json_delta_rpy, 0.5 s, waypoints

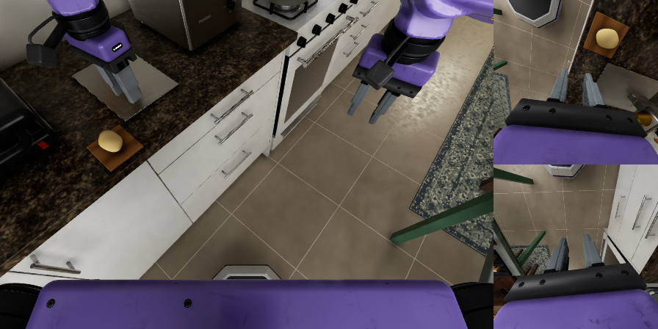R 419 -220 309, 0 0 -100, 52 85 0, 30. L 471 239 309, -1 0 -100, 52 85 0, 30. Base. Head 0 60. Camera 117 1 632, 50 0 -87, 0 -100 0

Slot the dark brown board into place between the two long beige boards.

{"right": {"position": {"x": -0.1, "y": -0.1, "z": 0.2}}, "left": {"position": {"x": -1.1, "y": -0.2, "z": 0.9}, "rotation": {"roll": 0.1, "pitch": -0.1, "yaw": 0.0}}, "base": {"forward": 99.2, "left": -15.7, "turn_left": -18.8}}
